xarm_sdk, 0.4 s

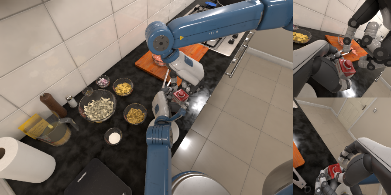R 535 164 176, 1 0 -100, -30 -95 -1, 40, tips 22 36 177, 34 97 178, 9 96 178, -14 58 94, -30 56 85. L 534 165 92, 40 -79 -46, -89 -45 0, 71, tips 21 -20 176, 30 -112 178, 6 -112 178, -17 -113 173, -39 -116 155. Camera 145 383 693, 57 -8 -82, -14 -99 0
right.set_servo_cartesian([534.7, 164.4, 175.5, -179.6, -0.5, -17.5])
right.set_gripper_position(247)
right.move_thumb(21.6, 35.6, 176.7)
right.move_index(33.7, 96.6, 178.2)
right.move_middle(9.1, 96.5, 178.0)
right.move_ring(-13.8, 57.6, 93.8)
right.move_little(-30.4, 55.8, 84.9)
left.set_servo_cartesian([534.4, 165.5, 91.6, -179.7, -62.5, -63.4])
left.set_gripper_position(440)
left.move_thumb(21.3, -20.3, 176.5)
left.move_index(30.1, -112.0, 178.4)
left.move_middle(5.7, -112.4, 178.0)
left.move_ring(-17.4, -113.0, 172.6)
left.move_little(-39.4, -116.0, 155.3)

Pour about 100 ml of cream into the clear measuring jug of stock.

right.set_servo_cartesian([534.8, 162.6, 174.5, -179.8, 0.0, -63.9])
right.set_gripper_position(246)
right.move_thumb(21.7, 35.5, 176.8)
right.move_index(33.6, 96.8, 178.4)
right.move_middle(8.9, 96.1, 177.7)
right.move_ring(-13.8, 57.6, 93.5)
right.move_little(-30.1, 55.8, 85.0)
left.set_servo_cartesian([534.3, 165.0, 91.4, -179.7, -62.5, -63.4])
left.set_gripper_position(441)
left.move_thumb(21.6, -20.4, 176.5)
left.move_index(30.1, -112.1, 178.4)
left.move_middle(5.7, -111.8, 178.0)
left.move_ring(-17.3, -113.2, 172.6)
left.move_little(-39.4, -115.6, 155.2)
